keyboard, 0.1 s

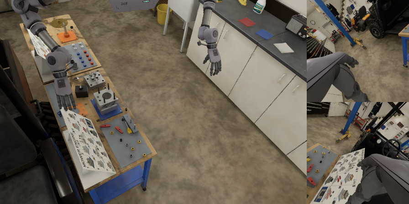R -362 920 710, 0 100 0, 36 0 -93, 96, tips 15 -12 123, 26 105 124, 5 106 125, -16 106 122, -40 102 103. L 461 952 1069, 0 100 0, -36 0 93, 96, tips 15 12 123, 26 -105 124, 5 -106 125, -16 -106 122, -40 -102 103. Base. Camera 1256, 7 78 62, 100 -9 0

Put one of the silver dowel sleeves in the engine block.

B -4 4 -2.6
